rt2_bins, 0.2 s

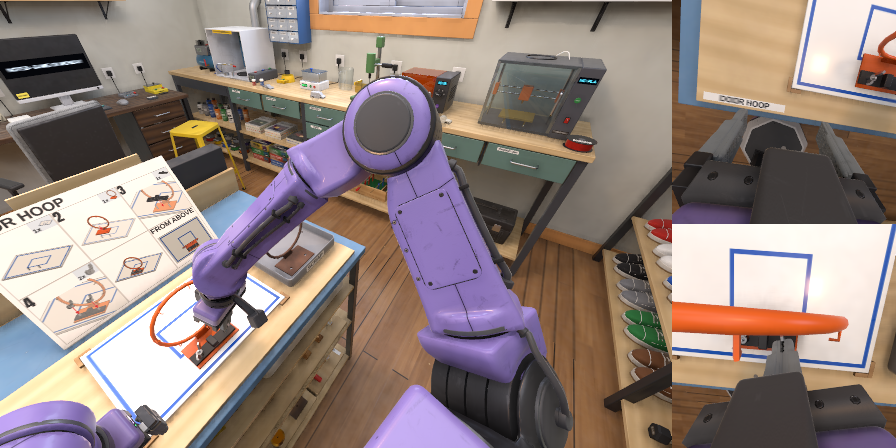R 504 -99 74, 26 13 -96, 45 -89 0, 3. L 364 101 126, 29 6 -96, 21 -98 0, 94. Base. Camera 111 -59 605, 55 -53 -64, -70 -72 0

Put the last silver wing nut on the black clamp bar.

0 128 128 126 128 128 128 255 128 128 128 128 128 128 0 128 128 128
